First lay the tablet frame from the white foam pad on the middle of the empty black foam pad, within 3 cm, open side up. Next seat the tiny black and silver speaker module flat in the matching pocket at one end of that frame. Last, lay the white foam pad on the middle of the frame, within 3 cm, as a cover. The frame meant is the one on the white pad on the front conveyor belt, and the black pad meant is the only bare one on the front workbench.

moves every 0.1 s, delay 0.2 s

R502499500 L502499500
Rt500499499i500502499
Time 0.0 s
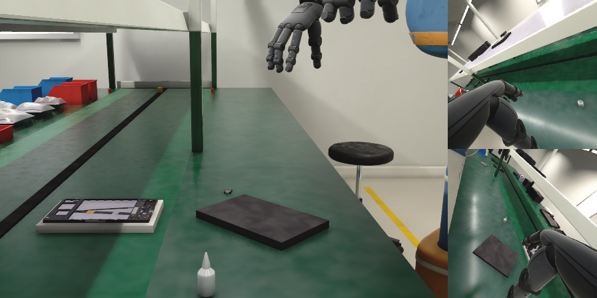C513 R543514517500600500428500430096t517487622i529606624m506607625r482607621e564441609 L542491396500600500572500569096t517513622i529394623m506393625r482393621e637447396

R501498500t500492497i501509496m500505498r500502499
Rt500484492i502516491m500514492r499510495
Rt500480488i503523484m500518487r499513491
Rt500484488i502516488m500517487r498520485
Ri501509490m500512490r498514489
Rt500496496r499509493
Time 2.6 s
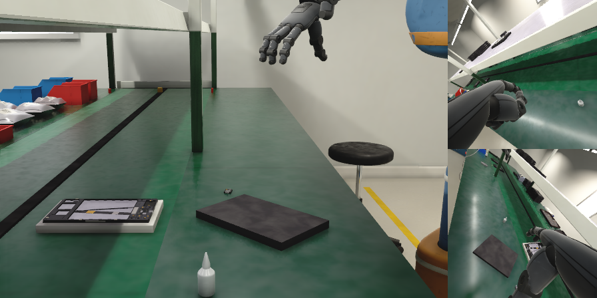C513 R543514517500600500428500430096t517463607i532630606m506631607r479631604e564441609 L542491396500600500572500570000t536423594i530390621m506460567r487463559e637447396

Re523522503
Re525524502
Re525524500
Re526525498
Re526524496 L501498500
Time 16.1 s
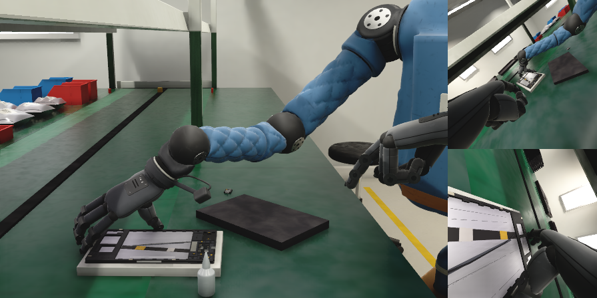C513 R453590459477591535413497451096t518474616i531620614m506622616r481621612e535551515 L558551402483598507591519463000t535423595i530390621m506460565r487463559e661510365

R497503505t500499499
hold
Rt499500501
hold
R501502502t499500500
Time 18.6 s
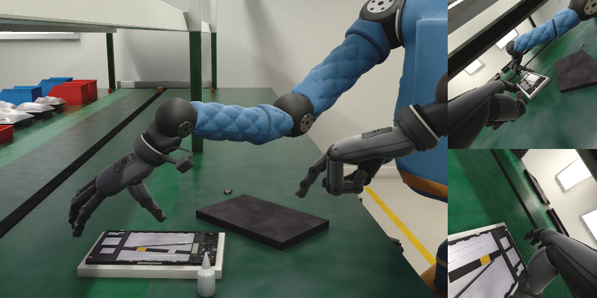C513 R453580453497598520403503475096t517472615i531620615m506622616r481621612e537538502 L540562418480598506594521475000t535423595i530390621m506460565r487463559e645533385

R504495488491513493500 L469532530500493502500
R504496488490513493500 L470531529500493503500
R504497488490512493500 L470530529500494503500e474507536
R504497490492510495500 L476525524500495502500e476498527
R503497494495507497500 L483517516500496501500e482493517
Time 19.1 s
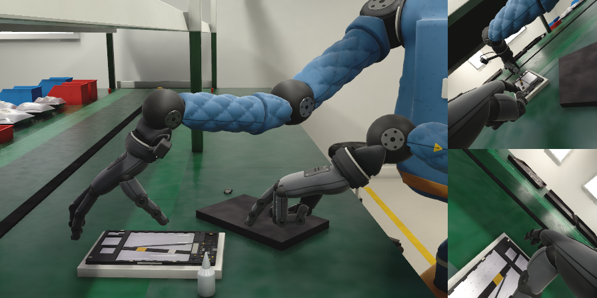C513 R455579445514599501401514498096t517472615i531620615m506622616r481621612e535530495 L522579434477597504596524486000t535423595i530390621m506460565r487463559e631540405

R503498497497504498500 L491508508e488493508
R503498499 L497502503500499501500e494494502
L500499501e497496500
Le499498500
R502498501500500500500
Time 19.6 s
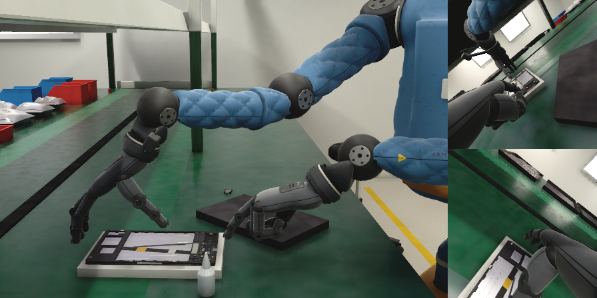C513 R456579443517598494402517504096t517472615i531620615m506622616r481621612e535527493 L517585439475597503596525490000t535423595i530390621m506460565r487463559e625537409

hold
L502499500
R503502501 L501502500
R503508502500501500500 L500507500e497497502
R504512502 L500510500e496496502
R504512502 L499509500500499501500e496497503
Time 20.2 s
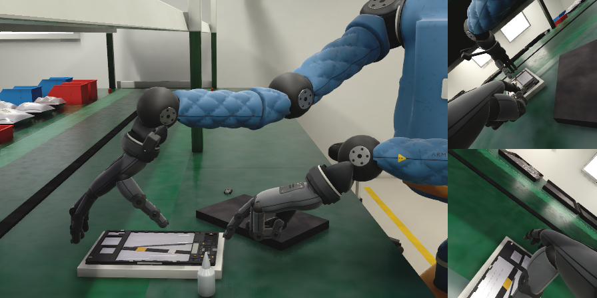C513 R456581443517598494402518504096t517472615i531620615m506622616r481621612e535528494 L516586439475597503596525490000t535423595i530390621m506460565r487463559e625537409

R505508501 L497506500e493495505
R504502501 L493501501e490491506
R504499501 L491498501e487488508
R504498501 L491499501e487488510
L490498500e487489512
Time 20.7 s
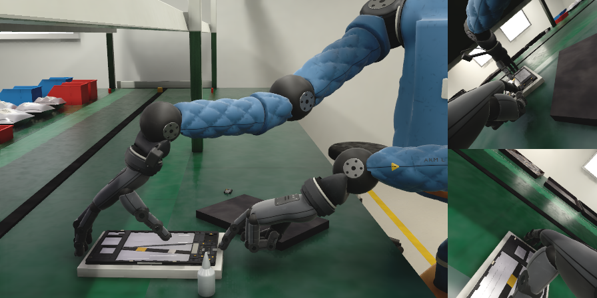C513 R457586444517598494402518505096t517472615i531620615m506622616r481621612e536529494 L514590439475597503596525490000t535423595i529390621m506460565r487463559e621533412

R503497501 L491498500
R504494501 L494495500i500498499
R504490500m500499500 L499490500i500496498
R504484500 L501483500
R504479500i500497501m500498500 L501478501
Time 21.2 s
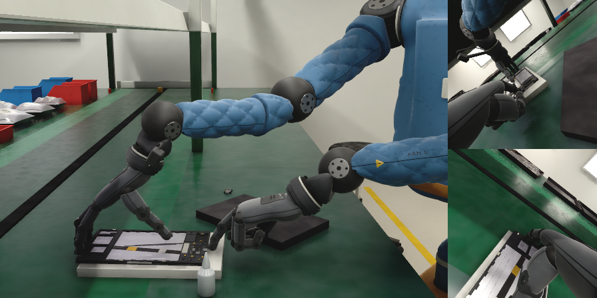C513 R457584444517598494402517505096t517472615i531623613m506623615r480622612e536530494 L509589439475597503596525490000t535423595i529396623m506460565r487463559e617530415

R504482500 L501482501i501491497
R503491500500500500500i500496501m500497500 Li501490496
Ri500496502m500497501r500498500 Li501489496
L501496501i501488496
Li501488496
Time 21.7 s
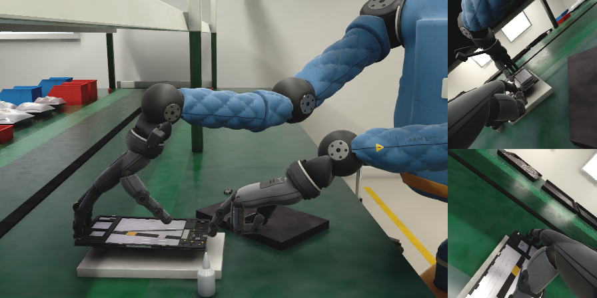C513 R457578444517598494402517505096t517472614i531622613m506623614r480622612e536530494 L509583439475597503596525490000t535423595i529395622m506460565r487463559e617528412

Ri499495503r500498501 Li501488496
Rm500496502 Li501488495
R507499502500501500500r500497502 L502497501500501500500i501488495
R514499509500504500500i499494503 L509496502500504500500
R523499518500508499500i499494503 L516496504500508500500i501487494
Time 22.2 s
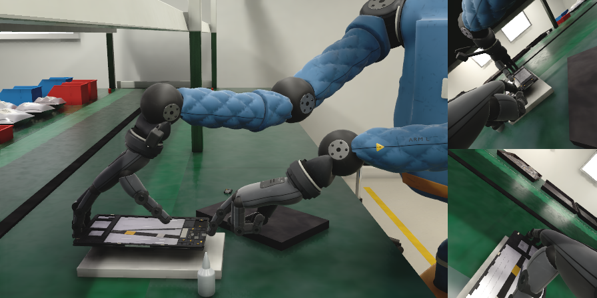C513 R457578444516598494402517505096t517471614i531622613m506623615r480622611e536531495 L509583439475597503596525490000t535423595i529393622m506460565r487463559e618528412

R532499526500512499500i499494504m500496502e515536523 L523496506500512499500i502486494
R538500532500514499500i499494504e513536533 L527495508500514498500i502485493
R540501534500514499500i499493504m500495502r500497502e516533531 L528495509500515498500
R541500533500514499500e521528524 L527494510500516499500i502485493
R541500532500515498500 L526495510500515499500
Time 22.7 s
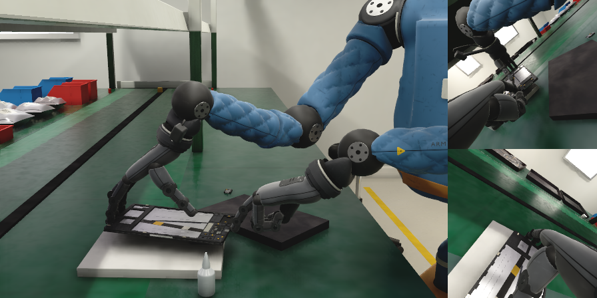C513 R471578459514599490405516526096t517472615i531622614m506622616r480622612e545549508 L521582442479598507592522469000t535423595i529392621m506460565r487463559e624528401

R541500532500515498500m500495501 L524494511499515498500i502485493
R541500533500515498500i499492503 L523495512499515498500
R541500533501515499500 L521495513500515499500i502484493e502493492
R541499531501514499500e532518506 L520495514500515499500
R541500530500514498500e546517488 L519494515499515499500i502484492
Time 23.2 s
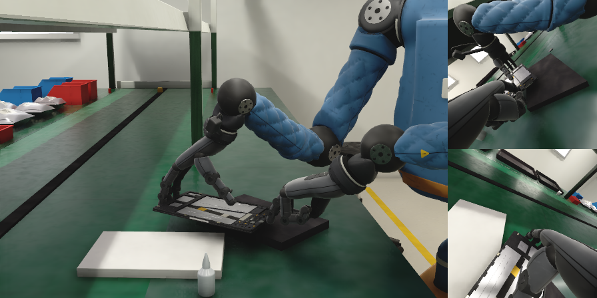C513 R491578477510598486416516552096t517472615i531620614m506621615r481621612e559562519 L535582447485598510581518444000t535423595i529391621m506460565r487463559e628524393

R540502529500514498500e553513480 L518496516499515499500
R537505526501513498500e547509486 L516500516500513499500
R524512516501508499500r500498500e528506501 L509509512500508499500
R512519505e511505512 L503515508
R505516499500500499500e502504512 L500512505501501500500
